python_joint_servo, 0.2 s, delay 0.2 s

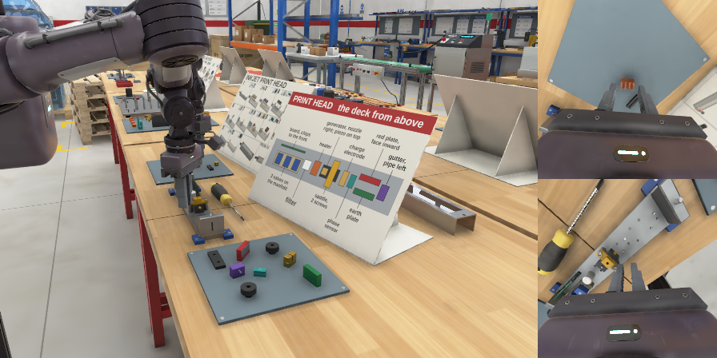R joints 106 27 -112 117 -71 6 36, 390 -79 949, 0 -1 -100, -60 -80 1, 12. L joints 112 49 -125 99 -70 11 79, 493 280 946, 0 0 -100, 85 53 0, 38. Torso joints 755. Base. Camera 231 -994 1329, 35 87 -34, 93 -37 0
right.servo_j([1.855, 0.463, -1.953, 2.037, -1.245, 0.109, 0.620])
right.gripper.move(0.012)
left.servo_j([1.952, 0.861, -2.184, 1.727, -1.216, 0.192, 1.384])
left.gripper.move(0.038)
torso.move(0.755)
base.move(0.000, 0.000, 0.000)

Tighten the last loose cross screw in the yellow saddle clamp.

right.servo_j([1.853, 0.500, -1.954, 2.070, -1.238, 0.098, 0.612])
right.gripper.move(0.013)
left.servo_j([1.952, 0.859, -2.184, 1.726, -1.216, 0.192, 1.386])
base.move(0.000, 0.000, 0.002)
